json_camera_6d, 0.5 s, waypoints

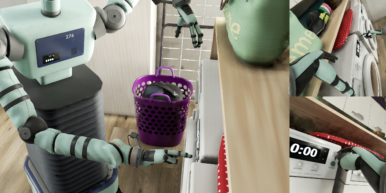R 106 202 978, 86 36 36, 47 -28 -84, 0, tips 28 65 79, 24 93 102, 4 34 54. L 145 -196 1093, -1 83 56, -59 -46 66, 81, tips 13 10 103, 18 -89 104, 3 -90 105. Camera 1491, 0 -83 -56
{"right": {"position": [0.106, 0.202, 0.978], "rotation": [0.198, -0.888, 0.414, 0.470, -0.285, -0.836], "gripper": 0.000, "thumb": [0.028, 0.065, 0.079], "index": [0.024, 0.093, 0.102], "middle": [0.004, 0.034, 0.054]}, "left": {"position": [0.145, -0.196, 1.093], "rotation": [-0.804, 0.332, -0.493, -0.595, -0.457, 0.662], "gripper": 0.081, "thumb": [0.013, 0.010, 0.103], "index": [0.018, -0.089, 0.104], "middle": [0.003, -0.090, 0.105]}}

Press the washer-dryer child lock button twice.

{"right": {"position": [0.106, 0.201, 0.978], "rotation": [0.197, -0.889, 0.414, 0.470, -0.285, -0.835], "gripper": 0.000, "thumb": [0.028, 0.066, 0.079], "index": [0.024, 0.092, 0.102], "middle": [0.004, 0.034, 0.054]}, "left": {"position": [0.144, -0.196, 1.092], "rotation": [-0.804, 0.332, -0.493, -0.595, -0.456, 0.662], "gripper": 0.081, "thumb": [0.013, 0.010, 0.103], "index": [0.018, -0.089, 0.104], "middle": [0.003, -0.090, 0.105]}}
